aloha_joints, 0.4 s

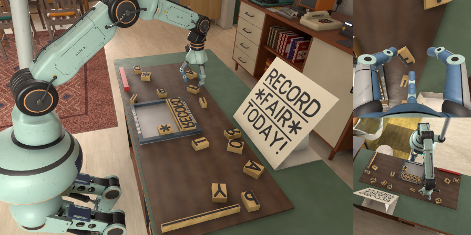R joints -19 40 64 -4 66 41, 574 197 861, 0 0 -100, 93 -36 0, 71, tips 0 -44 147, 38 22 146, -38 21 147. Torso joints 165. Base. Camera 192 -799 1435, 23 77 -60, 96 -28 0
[-0.329, 0.693, 1.119, -0.073, 1.145, 0.722, 0.50, 0.000, -0.044, 0.147, 0.038, 0.022, 0.146, -0.038, 0.021, 0.147, 0.165, 0.000, 0.000, 0.000]

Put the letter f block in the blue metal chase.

[-0.324, 0.715, 1.134, -0.072, 1.103, 0.719, 0.50, 0.000, -0.043, 0.147, 0.038, 0.022, 0.146, -0.037, 0.021, 0.147, 0.165, 0.000, 0.000, 0.000]
